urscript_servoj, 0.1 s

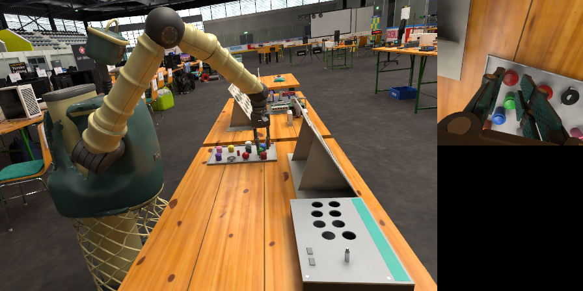R joints 140 3 40 103 -35 -52 -35, 671 87 77, 0 -1 -100, -100 -1 0, 29. Torso joints 455. Base. Camera 727 -1064 515, -21 92 -34, 98 17 -13
servoj([2.4420, 0.0474, 0.7038, 1.7896, -0.6124, -0.9015, -0.6142])
rq_move(189)
set_torso([0.455])
set_base([0.000, 0.000, 0.0000])

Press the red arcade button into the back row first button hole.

servoj([2.4245, 0.0359, 0.6874, 1.8028, -0.6248, -0.8645, -0.6054])
set_base([0.000, 0.000, -0.0001])
